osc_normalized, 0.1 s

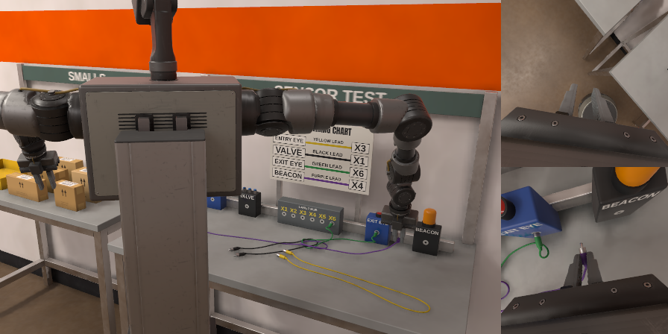R 288 -751 74, 28 -20 -94, -57 -82 0, 11. L 426 419 261, 34 -6 -94, -1 -100 6, 28. Base. Camera -1068 -71 760, 95 -12 -29, -12 -99 1

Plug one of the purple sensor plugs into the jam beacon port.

[-0.020, -0.054, -0.011, 0.000, 0.000, 0.000, 0.99, 0.000, 0.000, 0.000, 0.000, 0.000, 0.000, 0.49, 0.000, 0.000, 0.000]
